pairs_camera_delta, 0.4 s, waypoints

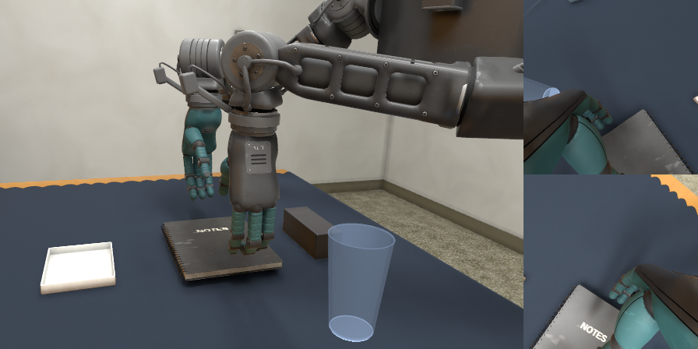R -111 15 790, 19 90 -39, -29 43 86, 80, tips 15 -1 125, 21 94 126, 4 94 125, -13 95 122. L -44 60 625, -25 58 77, -24 -81 53, 80, tips 15 1 124, 21 -94 126, 4 -94 125, -13 -95 122. Base. Camera 316, 4 -97 -25

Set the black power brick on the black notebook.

R: position x=-16 y=-31 z=+30 rotation rx=+3.3 ry=-13.6 rz=-2.1 grip=+1 thumb thumb_x=+0 thumb_y=+0 thumb_z=+0 index index_x=+0 index_y=+0 index_z=+0 middle middle_x=+0 middle_y=+0 middle_z=+0 ring ring_x=+0 ring_y=+0 ring_z=+0 | L: position x=+36 y=-17 z=+37 rotation rx=-10.5 ry=+23.0 rz=+4.4 grip=-1 index index_x=+0 index_y=+1 index_z=+0 middle middle_x=+0 middle_y=+1 middle_z=+0 ring ring_x=+0 ring_y=-1 ring_z=+0 | base forward=+0 left=+0 turn_left=+0.0
